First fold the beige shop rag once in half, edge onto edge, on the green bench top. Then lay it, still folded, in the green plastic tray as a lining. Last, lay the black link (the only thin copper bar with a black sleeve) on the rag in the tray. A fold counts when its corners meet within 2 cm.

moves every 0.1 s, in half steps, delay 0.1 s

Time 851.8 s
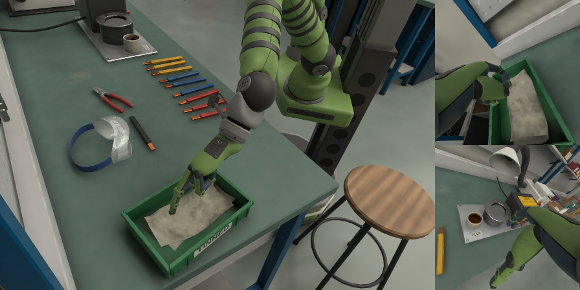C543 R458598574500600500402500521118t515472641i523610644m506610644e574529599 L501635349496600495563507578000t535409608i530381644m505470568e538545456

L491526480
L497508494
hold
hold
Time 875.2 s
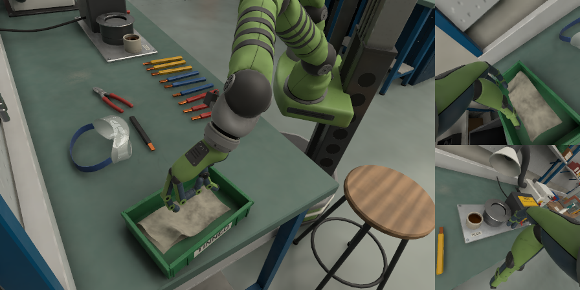C543 R458598574500600500402500521118t515472641i523610644m506610644e574529599 L498626344512599506584487552052t515507644i515413644m506466580e536555443

L491470538511526480500t500501499i500501500m500500501
L492476531509520484500t500498500i500501500
L496484519507512490500i500499500m500500501
L502492507
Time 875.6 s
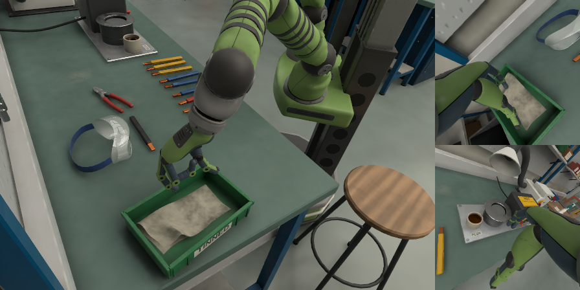C543 R458598574500600500402500521118t515472641i523610644m506610644e574529599 L497620351526596510589473536051t515507644i515414644m506466581e535557442

hold
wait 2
Lt500502500i501497500m500500502
Lt500508500i503490501m499496520
Lt500517499i505482501m498477547
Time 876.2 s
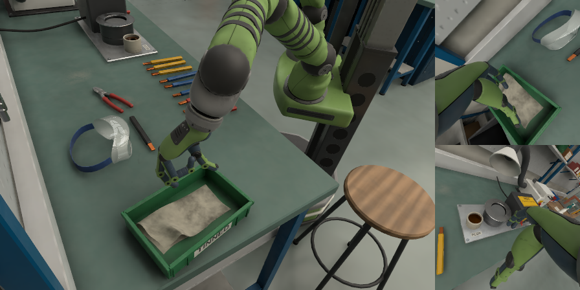C543 R458598574500600500402500521118t515472641i523610644m506610644e574529599 L497620352528596511589471534049t515504644i515414644m506466581e535558441

Lt500519498i507480500m499440557
Lt500515497i505485499m501431540
Lt500510497m502449515
Lm501475501
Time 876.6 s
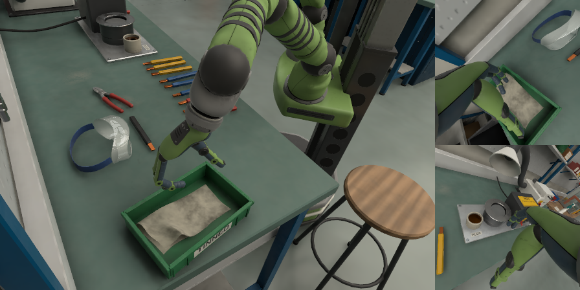C543 R458598574500600500402500521118t515472641i523610644m506610644e574529599 L497620352527596511589471534104t515523643i522392644m505414643e535558441

hold
L502498504t500499501i500502500m500499500
L492498523497498503500
L482498549493496504500t500495502i500501500m500501500
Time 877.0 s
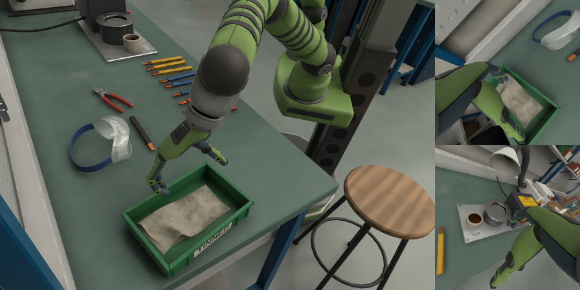C543 R458598574500600500402500521118t515472641i523610644m506610644e574529599 L496620352527596511589471534118t515527641i523390644m506390644e534558442

L468498577489494506500i500504500m500505500e498440586
L459498596485494508500t500496501e505432603
L455500606483492509500t500497500i500504500m500505500e508436612
L453502612483492509500t500496500i500505500m500505500e504448616
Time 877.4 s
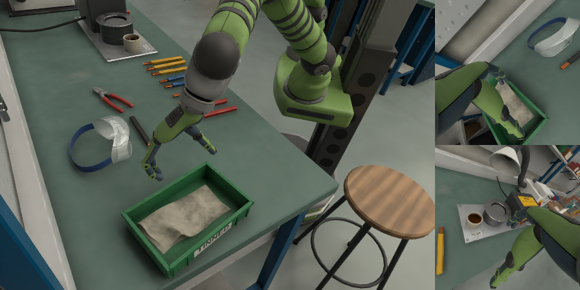C543 R458598574500600500402500521118t515472641i523610644m506610644e574529599 L491620364523597505589476539112t515522643i523394644m506395644e534548456

L451506613483492509500t500495500i500510500m500505500e502460615
L448508613483492509500t500495500i500505500m500506500e499472615
L447514612486492509500t499497502i500504500m500505500e496484609
L447518609490492507500t499497500i500504500m500505500e492496599
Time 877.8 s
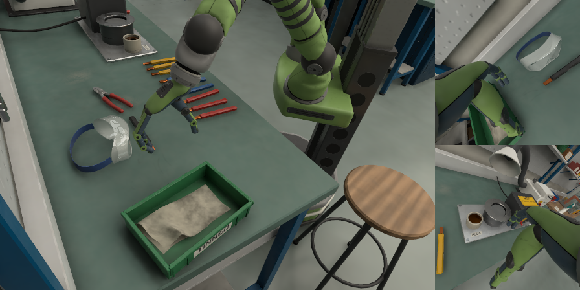C543 R458598574500600500402500521118t515472641i523610644m506610644e574529599 L481622385517598496588487546099t516516643i523403644m506401644e536539478

L447526606493492507500m500505500e489504591
L447532604495492509500t500494499i500505500m500505500e489512585
L448534602495494509500i500504500m500505500e487516581
L451534596496494507500i500504500m500505500e487522575
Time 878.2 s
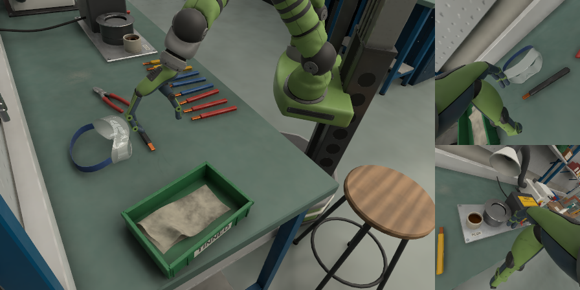C543 R458598574500600500402500521118t515472641i523610644m506610644e574529599 L470627405512599491586495551090t515512643i523407644m506408644e534539496

L457528581497496506500t500492499i500505500m500505500
L468522560496496504500t500496499i500505500
L481512537t500497500
Lt500498500
